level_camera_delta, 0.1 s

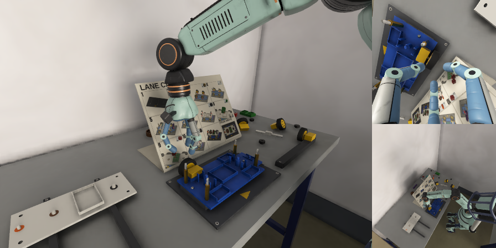R -6 255 471, 8 100 -5, -64 9 76, 44, tips 0 -30 147, 26 15 146, -26 15 147. Base. Camera 360, 0 37 93, 100 0 0

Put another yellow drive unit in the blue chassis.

R503496504501501500500t500500500i500500500m500499500
